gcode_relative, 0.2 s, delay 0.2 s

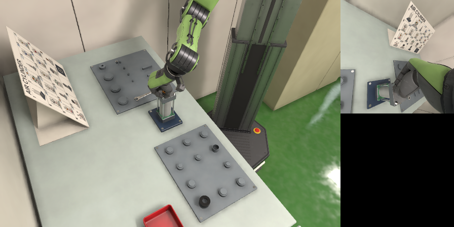R 407 -411 160, -20 20 -96, -13 -98 -18, 0, tips 15 39 122, 17 56 124, 7 45 63, -10 42 56. Base. Camera 1085 -334 881, -64 -5 -77, -11 99 3

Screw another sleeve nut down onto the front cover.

G91 G1 X0.0 Y0.0 Z0.0 A0.0 B0.0 C0.0 S2.3
M100 (thumb) -0.1 -1.7 0.5
M100 (index) -1.0 1.4 0.8
M100 (middle) 0.0 -0.4 2.4
M100 (ring) 0.0 -0.4 3.5
